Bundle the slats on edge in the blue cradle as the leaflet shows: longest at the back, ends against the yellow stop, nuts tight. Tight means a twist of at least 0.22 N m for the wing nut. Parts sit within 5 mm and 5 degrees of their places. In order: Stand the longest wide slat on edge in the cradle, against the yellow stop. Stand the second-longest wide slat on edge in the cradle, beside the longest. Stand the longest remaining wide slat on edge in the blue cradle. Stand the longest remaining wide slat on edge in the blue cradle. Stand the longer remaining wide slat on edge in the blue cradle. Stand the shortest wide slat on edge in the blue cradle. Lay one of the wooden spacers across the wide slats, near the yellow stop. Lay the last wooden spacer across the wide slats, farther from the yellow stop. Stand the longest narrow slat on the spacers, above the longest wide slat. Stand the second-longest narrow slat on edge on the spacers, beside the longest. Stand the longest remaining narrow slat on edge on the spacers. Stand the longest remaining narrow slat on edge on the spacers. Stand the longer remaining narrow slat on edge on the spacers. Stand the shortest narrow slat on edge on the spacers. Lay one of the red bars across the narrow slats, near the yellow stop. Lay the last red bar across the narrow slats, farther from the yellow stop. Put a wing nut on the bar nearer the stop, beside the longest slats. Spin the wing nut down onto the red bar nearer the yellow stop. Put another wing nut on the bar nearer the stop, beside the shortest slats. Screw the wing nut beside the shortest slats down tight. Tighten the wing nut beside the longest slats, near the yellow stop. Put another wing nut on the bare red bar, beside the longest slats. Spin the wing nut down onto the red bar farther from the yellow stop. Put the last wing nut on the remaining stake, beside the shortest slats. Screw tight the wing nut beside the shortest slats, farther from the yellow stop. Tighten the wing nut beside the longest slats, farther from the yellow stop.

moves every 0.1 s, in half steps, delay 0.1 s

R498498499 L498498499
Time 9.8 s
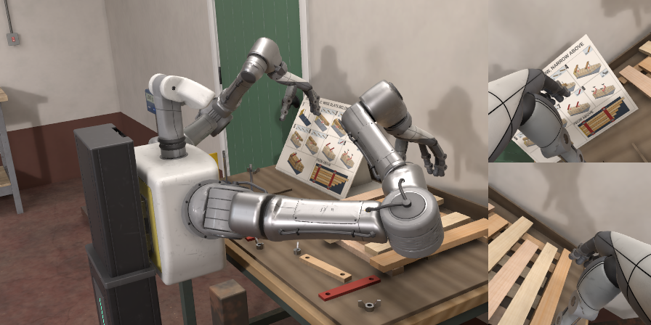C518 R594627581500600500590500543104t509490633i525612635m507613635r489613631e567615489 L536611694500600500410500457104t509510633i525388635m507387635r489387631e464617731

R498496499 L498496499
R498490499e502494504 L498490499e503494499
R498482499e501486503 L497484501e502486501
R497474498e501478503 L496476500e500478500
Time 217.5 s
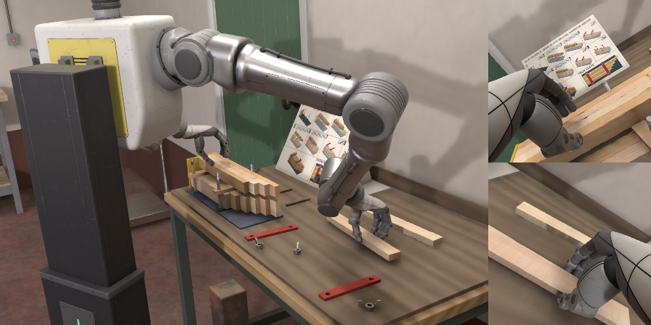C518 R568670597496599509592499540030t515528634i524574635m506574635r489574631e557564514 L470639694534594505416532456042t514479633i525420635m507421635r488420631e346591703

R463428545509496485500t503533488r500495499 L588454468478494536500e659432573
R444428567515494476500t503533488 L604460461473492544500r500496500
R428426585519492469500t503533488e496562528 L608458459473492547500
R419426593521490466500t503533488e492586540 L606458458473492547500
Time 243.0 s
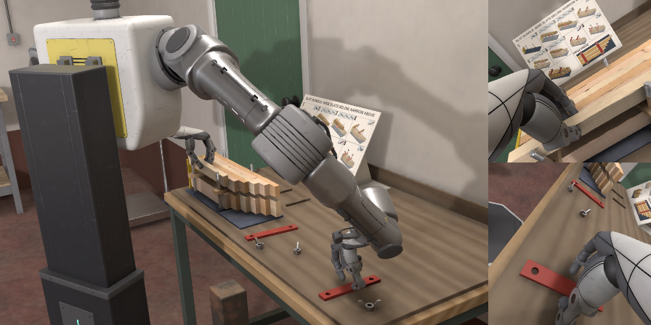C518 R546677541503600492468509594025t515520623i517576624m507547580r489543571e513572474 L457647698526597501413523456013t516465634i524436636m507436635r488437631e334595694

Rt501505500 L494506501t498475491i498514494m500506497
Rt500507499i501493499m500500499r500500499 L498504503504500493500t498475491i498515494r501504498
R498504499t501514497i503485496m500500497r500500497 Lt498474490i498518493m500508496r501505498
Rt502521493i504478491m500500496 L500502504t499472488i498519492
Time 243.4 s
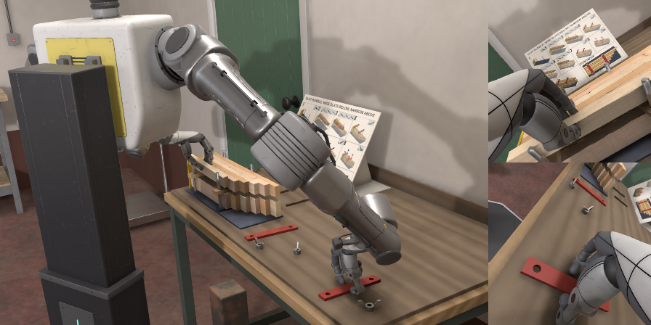C518 R546678541503600492468508594017t516526622i518572622m507547580r489543571e513573474 L456648698535593506416534458013t516464633i524435636m507436635r488436631e331598689

Rt500499501i499504502m500500501r500500501 Lt499479493i499514495m500506498r500504499
R498500499t499501501i499500501r500500502 Lt499494499i499504499m500502500r500501500
R498502499t500507500i500494499m500500499r500500499 L500500504t500501500i499500500m500499500r500499500
Rt501514497i502488496m500500496r500500497 Li499499500
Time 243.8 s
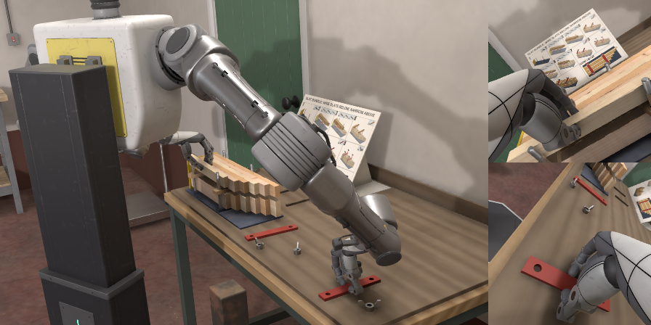C518 R546679541503600492468509594012t516529621i518568621m507547579r489543571e513573474 L456648698535593506416534458014t516465634i525435636m507435636r489436632e331598689

Rt501515496i502488496 Lt500500499m500499500r500499500
Rt501516495i502487495m500500497r500500497 L500496500i500499500m500499500r500499500
Rt501516496m500500497r500500497 L498492499t500502500i500497500m500496500r500496500
Rt501515496m500500497r500500497 L495480497t499506500i500491499m499491499r500491500
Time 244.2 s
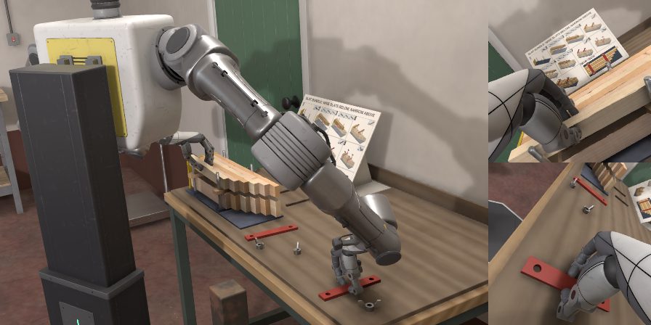C518 R546679541503600492468509594010t516531621i519567622m507547574r489543567e513573474 L457648698536593506416535458017t516467633i524434636m507434636r489434632e330598689

Rt501515496m500500497r500501497 L489462498t498510501i500489500m499489500r500489500
Rt501515496m500500497r500501497 L478440510500504504500t498509501i500490500m499491500r500490500
Rt501515496m500500497r500501497 L463424526497508508500t499505501i500495500
R499500497t501515496m500501497 L442420548496514514500m500498500
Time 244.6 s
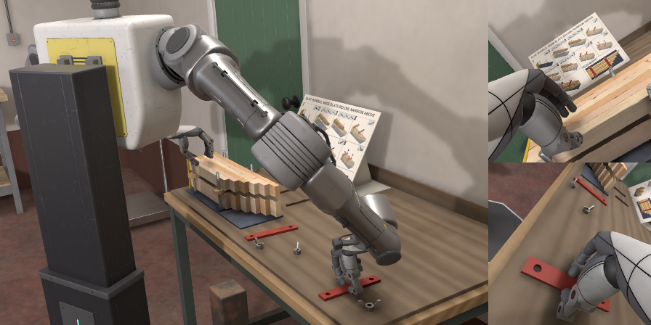C518 R546679541503600492468509594010t516531621i518567622m507547571r489544563e513573474 L453639700534594506415533460038t514477634i524422636m506423635r489422632e327587695

R499498497t501515496r500501498 L423424563494518517500
R498496499t501515496m500501499 L416426568492518521500
R498494499t501515496i503486494m500501499r500502499 L415428565492518521500
R498490499t501514496 L423432560495516520500
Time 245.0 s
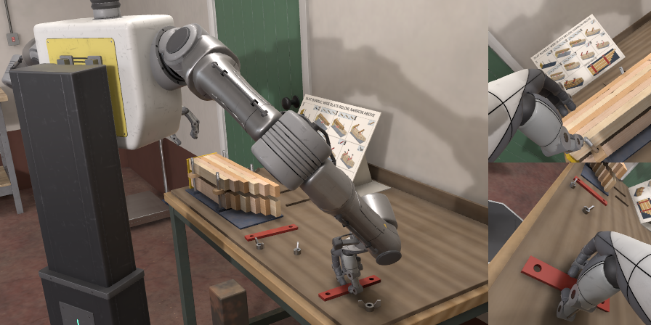C518 R546678541503600491468509594010t517531622i518567623m507548568r489545561e513572474 L438624712522597498407521469040t514477635i524421636m506421635r489421632e319550702

R498488499t501514495 L430440556494514517500
R498482499t501514495 L435446551495514516500
R498470503t501515495 L437448553495512516500
R496460507t501515495 L440448547495512516500
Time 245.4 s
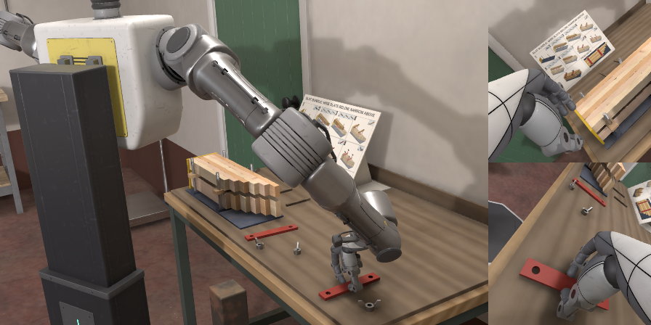C518 R546676541503600491468509594010t516531622i520567623m507549567r489547560e514569473 L423612723511599493403509479040t514477635i524421636m506421635r489421632e318522700

R486456534t501515495 L449456537496512514500
R472460567500498500500t501515494e537476513 L463466526496510510500
R462464592t501515494 L478480517
R459466600498498499500t501515494 L490492508498502503500
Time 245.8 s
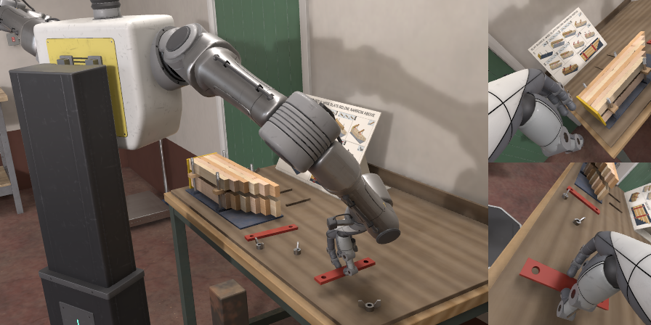C518 R542668551503600491467509594010t516531622i520567623m507549567r489547560e521563475 L414604730503599490401502485040t514477635i524421636m506421635r489421632e317516698

R458466601t501515495
R460466602500498500500t501515495e575494558
R458466601t501515495 Le506492501
R458466601500498500500t501515494
